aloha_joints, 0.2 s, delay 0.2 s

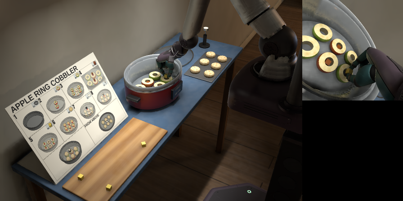R joints 5 49 -5 115 -6 -22 -8, 529 -75 81, 1 -17 -99, 100 5 0, 4, tips 15 32 125, 16 58 126, 7 45 65, -10 42 58, -22 41 52. Torso joints 779. Base. Camera -172 1027 890, 47 -66 -59, -82 -57 -2
[0.095, 0.852, -0.084, 2.015, -0.096, -0.388, -0.135, 0.04, 0.015, 0.032, 0.125, 0.016, 0.058, 0.126, 0.007, 0.045, 0.065, -0.010, 0.042, 0.058, -0.022, 0.041, 0.052, 0.779, 0.000, 0.000, 0.000]

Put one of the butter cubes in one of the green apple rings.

[0.098, 0.874, -0.084, 2.008, -0.097, -0.405, -0.135, 0.00, 0.016, 0.042, 0.122, 0.017, 0.049, 0.123, 0.007, 0.045, 0.065, -0.011, 0.042, 0.058, -0.021, 0.041, 0.053, 0.779, 0.000, 0.000, 0.000]
